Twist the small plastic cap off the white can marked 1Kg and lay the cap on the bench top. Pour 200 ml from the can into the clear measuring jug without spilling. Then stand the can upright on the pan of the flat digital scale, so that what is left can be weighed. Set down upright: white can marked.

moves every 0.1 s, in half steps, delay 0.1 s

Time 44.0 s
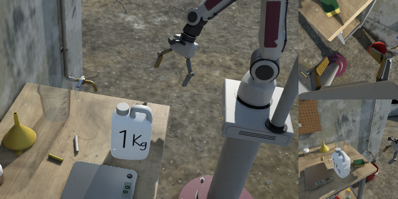C540 R544742582471593479425491566144

hold
R496498493496502501500
R491492484491506505492
R480484469484510509500
R469474455479514515481
R460464439477520520500
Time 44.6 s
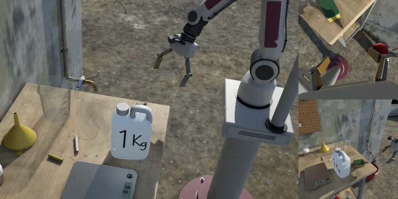C540 R541739577465590474429493570125

R455454424476524524500
R454446412479526525487
R457442402485526526500
R464440396489524524487
R466436396494524523500
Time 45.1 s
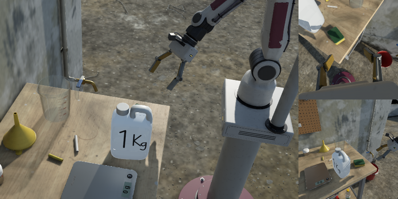C540 R532730561447579471444493582108

R466432397496522522490
R462428405498522520500
R463428415499520517500
R459426421499520517490
R456418417498520515500
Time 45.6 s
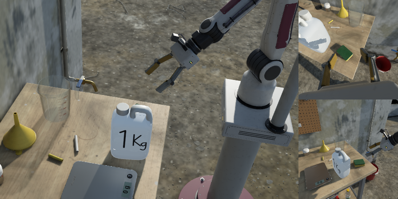C540 R524716540431570480460487591085

R449412411496522514491
R448410405495526512500
R450418398494528506500
R454428391493528498500
R458444385492526488500
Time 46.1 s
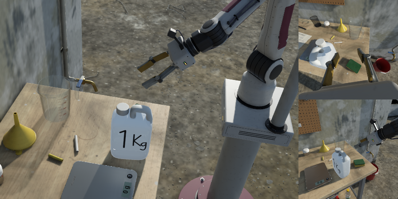C540 R512696517424564494482487597069

R465468381492520480500
R472488381492514473500
R476506390491506471500
R478514402489502472500
R477520427489498478500
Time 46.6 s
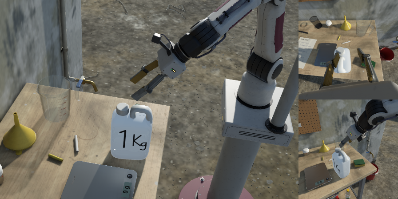C540 R506693492437578498491495599069

R478520448491498484500
R485514471
R492508488497498497500
hold
hold
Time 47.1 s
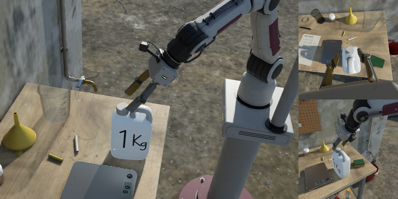C540 R503696485443582494490500599069

R500500500
R500500500500500500503
R498506501
R496514501500500500492
R491524505
R487532506500498500484
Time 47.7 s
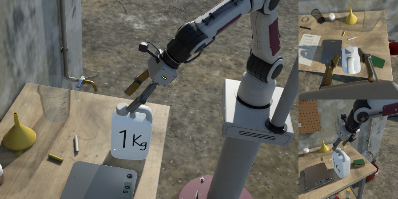C540 R503697485443582494489500599073

R483536505
R482538503500498500497
R484532501
R485526500
hold
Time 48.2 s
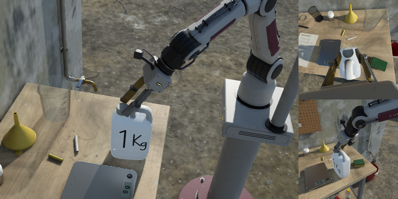C540 R499704486443582493488500599054

hold
R500500500
R500500500500500500475
hold
hold
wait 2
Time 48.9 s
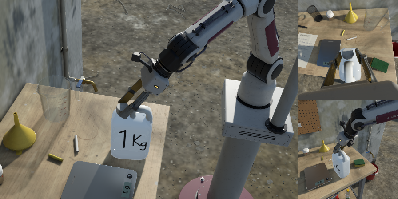C540 R498706486443582493488500599050

hold
hold
hold
hold
hold
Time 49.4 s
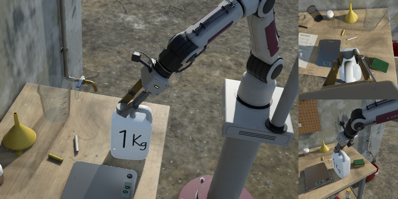C540 R498706486443582493488500599039

R501494502500502500500
R501488502500504500500
R504484505500512500500
R505480509500520500500
R511482515500532500500
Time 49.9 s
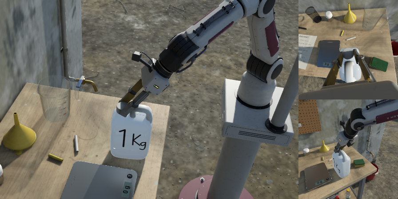C540 R498705487443582496493500600039

R512488519500540500500
R517488520500542500500
R517488520500544500500
R517490520499544498500
R519494519499544498500
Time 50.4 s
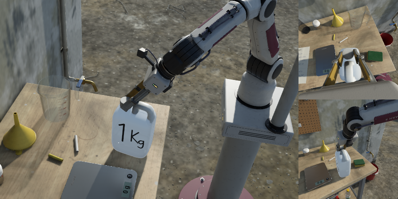C540 R501703491444582513523500597039

R517496520499544498500
R519494519500542500500
R518496517500542500500
R520496517500542500500
R520496517500544500500
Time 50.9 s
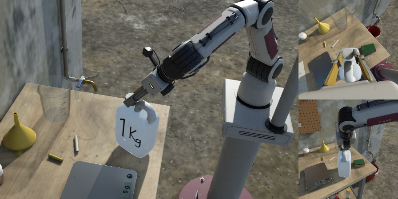C540 R505703495451582531553500585039

R520496517499544498500
R520496517497544499500
R520496517497544499500
R520494517500544500500
R521494514500544500500
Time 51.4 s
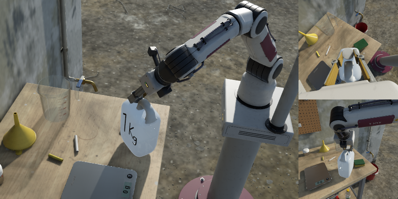C540 R509703499464582545578500562039

R521496514500544500500
R521496514498542501500
R521496514500542500500
R523498512500542500500
R519504509500540500500
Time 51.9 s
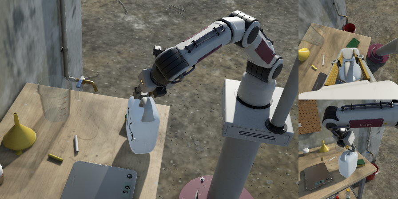C540 R514703503481582554594500533039

R517506507498532501500
R510510505498520501500
R506516505497510499530
R501514502
hold
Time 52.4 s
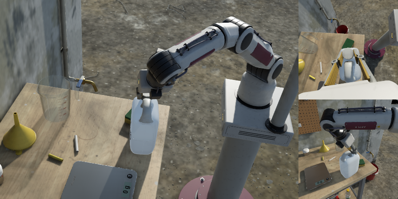C540 R516706504491582557599500515039

R501504496500500500500
hold
hold
hold
hold
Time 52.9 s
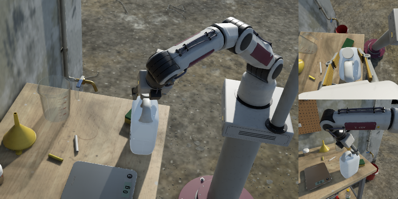C540 R516706504492582557599500515069

R501494504508494500500
R500486508516486499500
R498480515527476498500
R493476525537470497500
R488470535549460495500
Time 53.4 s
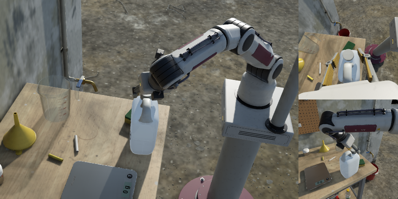C540 R516704506487576564597497524069

R483464541559454494500
R479456540564450491500
R475450535568450489500
R472444530569450487500
R472442523571452484500
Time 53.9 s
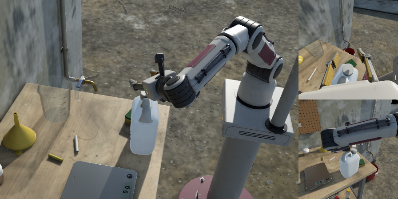C540 R512695514464544583583474550069

R469442516571454484500
R471442509572456482500
R470444499574456481500
R471444494576458481500
R471450488578460480500
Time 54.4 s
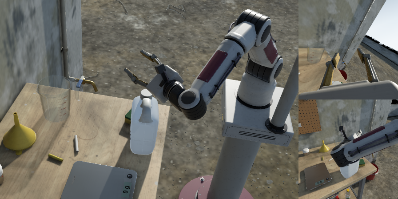C540 R505682517438505579558436550069

R472454486578462480500
R475460480580466480500
R479466479581468479500
R482474476583470478500
R484482476584470480500
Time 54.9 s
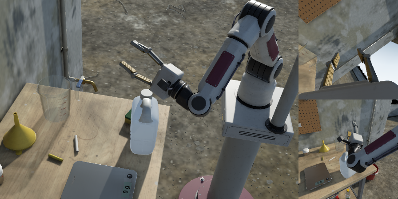C540 R499672512417474549534406508069

R489490478585472482500
R492498481587474483500
R497506484589476483500
R499510490590478487500
R503514497591480491500
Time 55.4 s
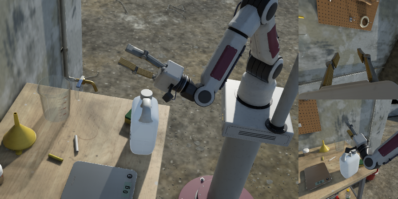C540 R498672508407466510526416452069

R507518502592480492500
R511520507593482496500
R514520510594482500500
R515516516595482508500
R518510517596482514500
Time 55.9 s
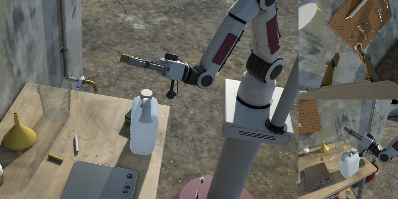C540 R500676509407472478532461414069

R518504517594480521500
R519498513594480525500
R522494510592480532500
R524490503591478537500
R525490499588476542500
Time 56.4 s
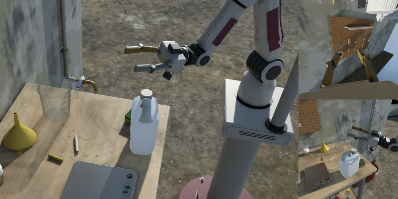C540 R505676512418484446545540420069

R525490492587474544500
R528496489586474547500
R531502486584472547500
R532510488582470548500
R532516488580468548500
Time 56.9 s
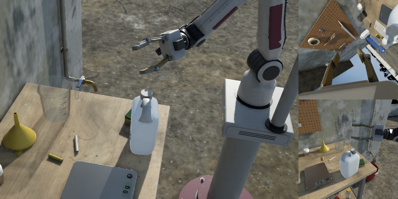C540 R510675511432498427534588467069

R532522490579466551500
R533528492579466551500
R530534497579464551500
R530536501579462551500
R525540505577460552500
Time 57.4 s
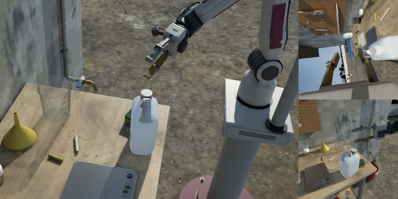C540 R518681509450526418492593535069

R524542509574460550500
R521542512574458550500
R517540516574456550500
R512540519575454552500
R508538520572452551500
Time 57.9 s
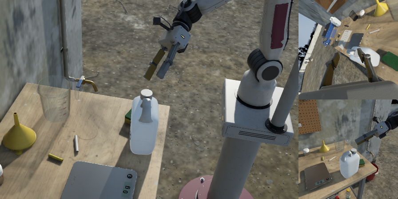C540 R522690512460554426444549567069

R503532518564456545500
R502528512554460538500
R498522507541470529500
R498520501530476522500
R497512499518486511500
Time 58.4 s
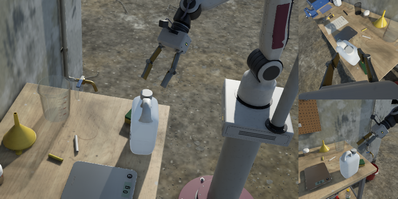C540 R522696515461569439418504557069

hold
hold
hold
R497506497500502500503
R491514492500502500492
R487524485
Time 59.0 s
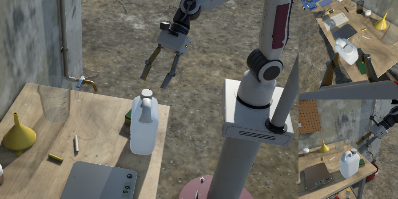C540 R522697514461571441416500555069

R482530483500500500487
R481532479
R480532477500500500483
R485526479
R489520485
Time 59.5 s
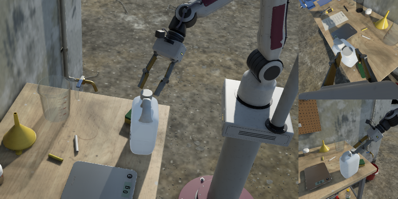C540 R518703510461571441417500555054

R495510491
hold
hold
R500500500500500500475
hold
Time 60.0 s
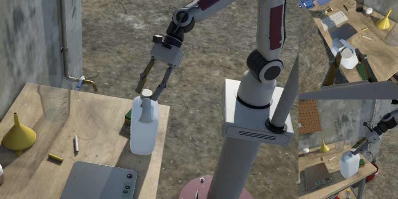C540 R517706508461571441417500555054

hold
hold
hold
hold
R498502501
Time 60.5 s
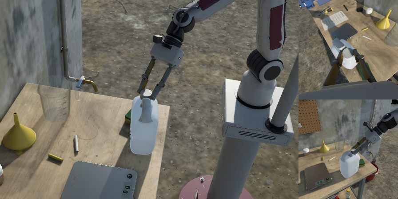C540 R517706508461571441417500555039

R498510501
R499520498502500499500
R499530498
R499538498503500497500
R499540498
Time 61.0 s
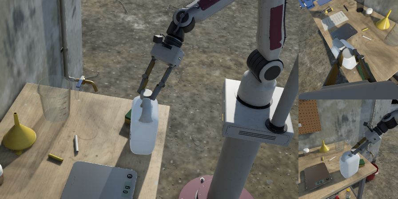C540 R517706508461571441417500555039

hold
hold
R503550495506500494500
R506558492508500493500
R506560492
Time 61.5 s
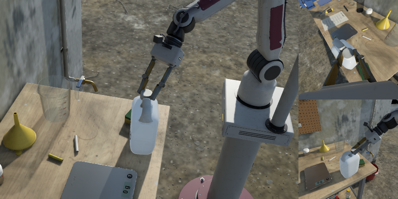C540 R517706508461570441417500555039

hold
R506560492508500491500
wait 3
R508562493
R508564493507498489500
R508564493507496489500
R508564493509494489500
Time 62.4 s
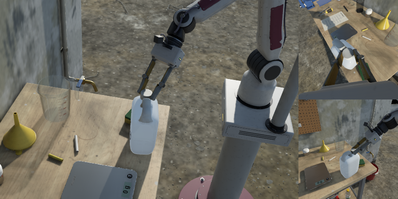C540 R517706508460570441417499555039

R508564493510492491500
R508564493510488491500
R508564493509486489500
R508564493509484489500
R508562493510484491500
R508562493510484491500
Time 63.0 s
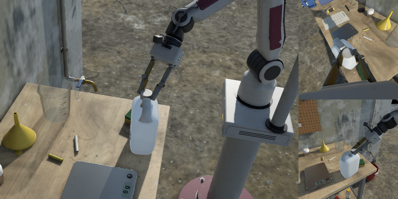C540 R517706508463570440415499552040

R508560491510484491500
R506560492509482489500
R506560492510480491500
R506560492508480491500
R506560492508478493500
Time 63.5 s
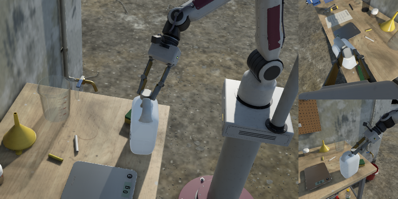C540 R517707508468571437411499545039

R506558492508476493500
R505558490510472493500
R505558490510472493500
R505558490510478493500
hold
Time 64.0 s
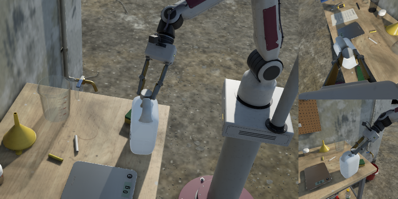C540 R517707508476571434406500534039

hold
hold
R505558490510486493500
R505558490510478493500
R505558490511468495500
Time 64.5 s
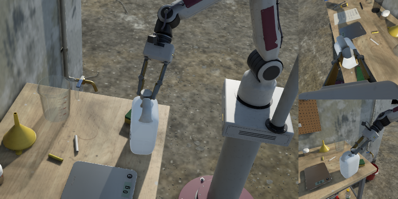C540 R516707508480571432404500529039

R505558490511460495500
R503558491511448495500
R503558491511440496500
R501552491510436497500
R501544491508436498500
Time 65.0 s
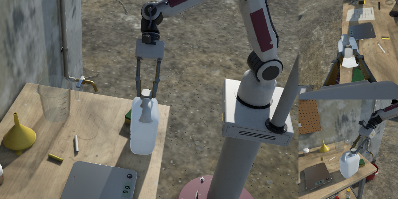C540 R516707508505571430400499492039

R500536492506438498500
R500526494506440498500
R501522496504446501500
R501520496504454501500
R501518496504466501500
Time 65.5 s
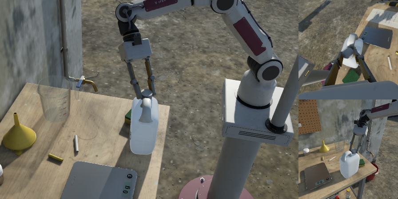C540 R515706508534571439413500451039

R501518497504474499514
R501510497502484499511
R500504500500492500500
R500502500
R500498500500502500500
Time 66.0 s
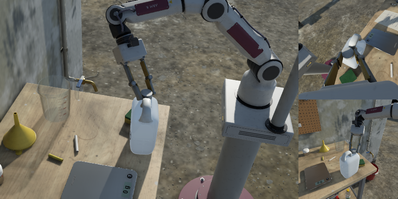C540 R515707508542571443419500441050

R501492504500514500500
R500488506500530500500
R502488508500550500500
R501492504500564500500
R505496503500572500500
